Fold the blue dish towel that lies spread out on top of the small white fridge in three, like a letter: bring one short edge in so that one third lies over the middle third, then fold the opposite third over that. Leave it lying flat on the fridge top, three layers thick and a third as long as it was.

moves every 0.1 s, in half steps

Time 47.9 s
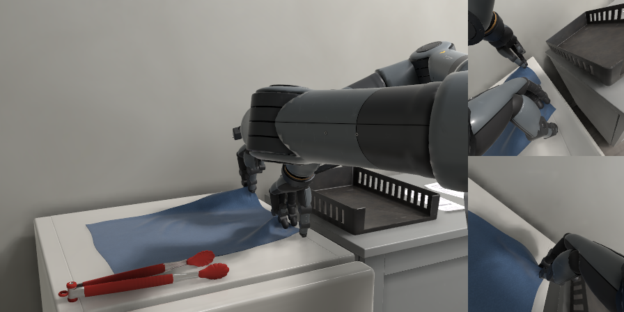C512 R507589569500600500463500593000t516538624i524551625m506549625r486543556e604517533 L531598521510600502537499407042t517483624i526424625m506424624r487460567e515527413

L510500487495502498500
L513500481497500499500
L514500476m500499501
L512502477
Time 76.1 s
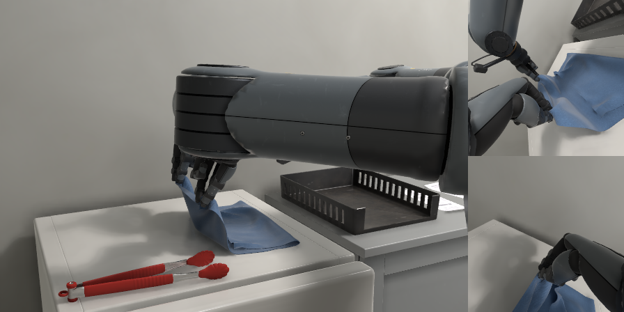C512 R467576548471593479457506590000t516537624i524549624m506548625r486543557e582528530 L485575500459591506520516403000t515460624i524447626m506449625r486458556e495519386

R551488521483494521500 L551486517493514518500
R551496521483494521500 L552494518493512518500
R554508522483494521500 L555508520493512518500
R557524525481494522500 L562526521494514520500
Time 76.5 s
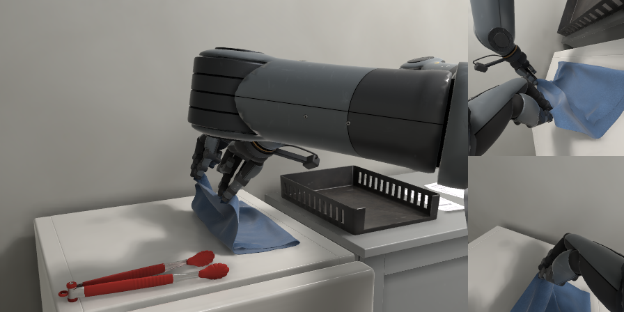C512 R478576552457584467451510587000t516537624i524549624m506548625r486543557e599524533 L497575504447585506508513401000t515460624i524447626m506449625r486458556e499516393

R562536525481494522500 L564540522496514521500
R563544524481494522500 L565546524496512521500
R561542523481494522500 L564548520496512519500
R556540523484496518500 L558546518497510517500
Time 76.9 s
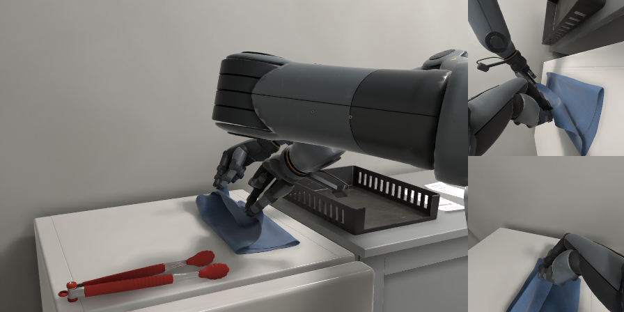C512 R491584557447571454446513583000t516537624i524549624m506548625r486543557e611521532 L510585509435576509497510401000t515460624i524447626m506449625r486458556e505517403

R548536520489498514500 L551542517499508513500
R542534516491498509500 L546536515500508509500
R537528514494498505500 L540532511501506506500
R531524510495498504500 L533526510502504504500
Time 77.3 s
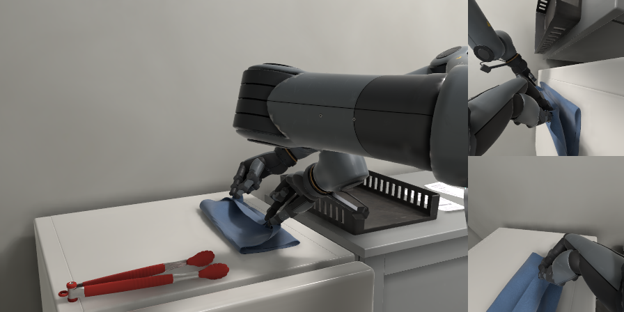C512 R499591561443564449444514582000t516537624i524549624m506548625r486543557e615520532 L519592512431571512492510401000t515460624i524447626m506449625r486458556e511521410

R518514505t507543476 L518516505
hold
L499500498500500500500
hold
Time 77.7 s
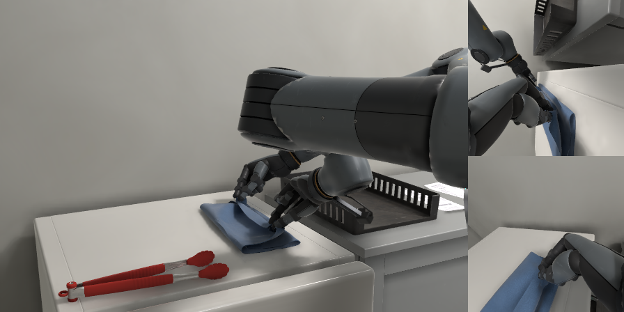C512 R501592561442564449443514581000t516537624i524549624m506548625r486543557e616520532 L521594512431571513492510401000t515460624i524447626m506449625r486458556e513522412

hold
hold
hold
hold
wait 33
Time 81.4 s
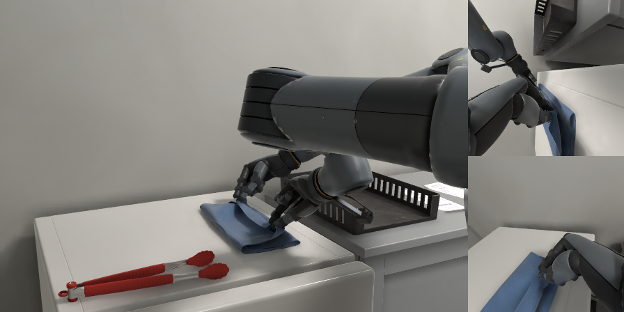C512 R501592561443564449443514581000t516537624i524548624m506548625r486543557e616520532 L521594512431571513492510401000t515460624i524447626m506449625r486458556e513522411

R508498503 L510498502
R517498508 L518498505
R523498512 L522498505
R523498512 L524498505
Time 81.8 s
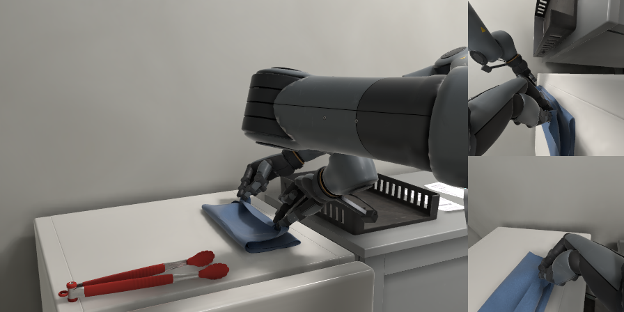C512 R504592563443564449444515581000t516537624i524548624m506548625r486543557e618520531 L524593513431571513492510401000t515460624i524447626m506449625r486458556e514522413

R517498508 L522500505
R511498504 L515500504
R505498502
L502500499
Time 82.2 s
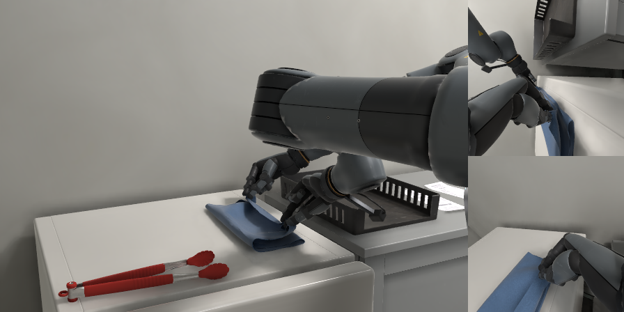C512 R507592564443564449443514581000t516537624i524548624m506548625r486543557e619519531 L527593514431571513492510401000t515460624i524447626m506449625r486458556e516523415

L502500499
hold
hold
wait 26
R479486492496502506500 L479486492496500506500e490490493
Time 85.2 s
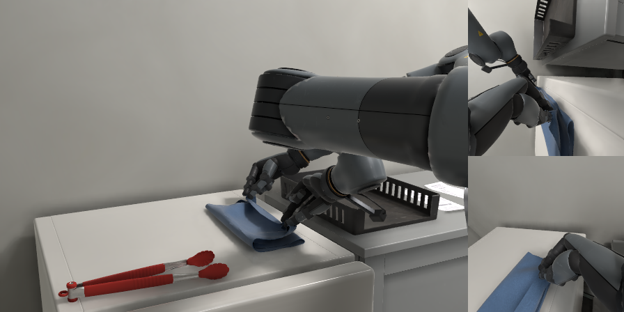C512 R506591564442563449444515581000t516537624i524548624m506548625r486543557e619519531 L527593514430571513491509401000t515460624i524447626m506449625r486458556e516523415

R456474485492502512500 L456472485492502512500
R445470480490502513500 L444466481490502517500t504476490i499516494m500511494e487454486
R448474482490502513500 L448472482490502517500t504478491i499515494m500510494e498450495
R473496488490502513500 L474494490489500516500e509476505
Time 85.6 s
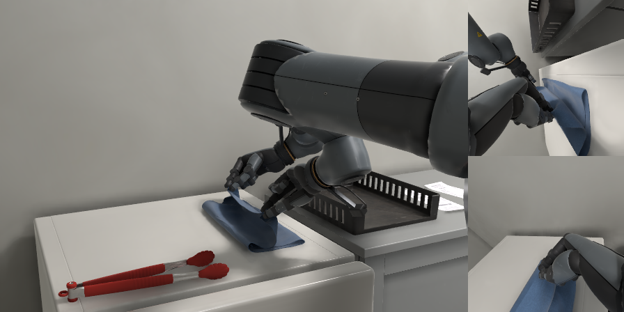C512 R495585560436553445443515581000t516537624i524548624m506548625r486543557e616522532 L515587510422562509489502401000t515461624i524448625m506449625r486458556e514514412

R502520499492502512500 L502518499490500513500t504477491m500510495e513518514
R518532507493502510500 L518530507494500511500t504475490i499515494m500510494e513542514
R522534510494502507500e508526499 L524532509495500509500t504477491i499514494m500510495e513546514
R513522505e512522497 L515520504
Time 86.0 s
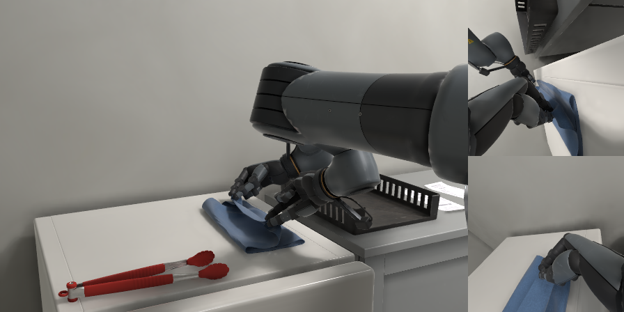C512 R498592561432547444443515581000t516537624i524548624m506548625r486543557e618530531 L519593512418557506489496401000t515460624i524448625m506449625r486458556e517521415

Re510514498 L504508500
R501500497500500500500
R500496500
L500498500500502500500
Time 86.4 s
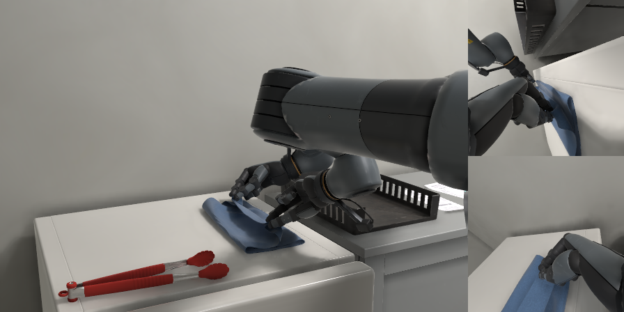C512 R499592561432547444443515581000t516537624i524548624m506548625r486543557e619532531 L519593511418557506489496401000t515460624i524448625m506449625r486458556e517523415

hold
hold
hold
L502500499
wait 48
R510500502 L510500502
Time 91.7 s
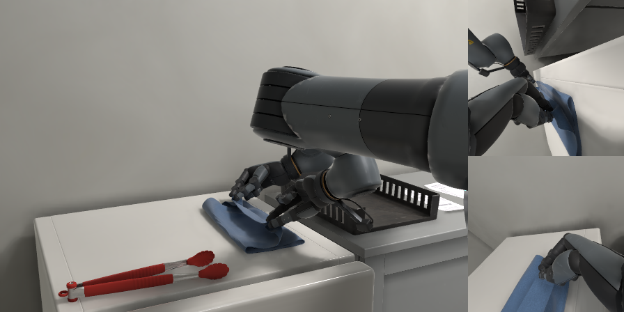C512 R499592561432547444443515581000t515537624i524548624m506548625r486543557e619532531 L519593512418557507489496401000t515460624i524448625m506449625r486458556e517522415

R518498507t506533484i499487494m500488491r500500501 L518500505t503485494i499508497m500504497r500500502
R521498508t503507496i501506500m500508498r500499505 L521500508t502503498i501492500m500489499r500501505e508510508
R521498508t501484500i502521501m500520500r500498507 L520498506t501519500i502482501m500482500r500502508e506518504
R517498508t501478500i502526500m500524500r500499506 L519498504t501523500i502480500m500479500r500501505e506520504
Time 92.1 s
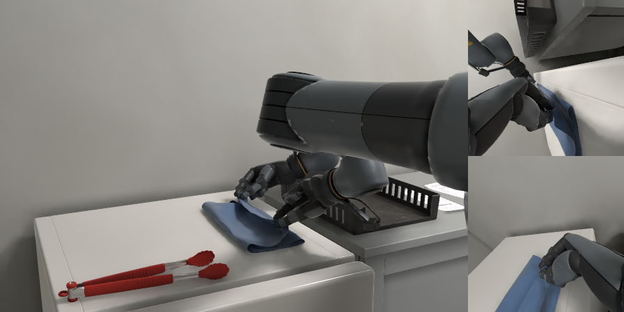C512 R503592563432547444443515581003t517537623i524556625m506557624r487541561e622531531 L523593513418557507489496401008t517464623i525440626m506439624r487459561e519525417

R514496507t500477500i502522499m500521500r500499505 L515496504i502483499m500484501r500501505e503514501
R514494507t500490500i501510499m500510500r500499504e514510496 L516492502
R513486510 L516488502i500497499m500497500
R512486508r500500501 L518486501r500500501
